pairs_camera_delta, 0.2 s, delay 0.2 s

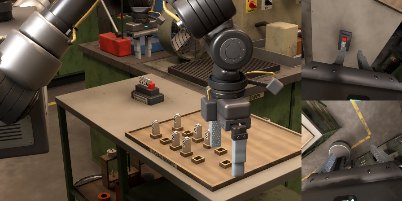R 141 100 907, 4 93 35, 20 34 -92, 110. L -28 -166 1759, 4 94 35, -77 25 -59, 35. Camera 1510, -4 -93 -35

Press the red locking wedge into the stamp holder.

done
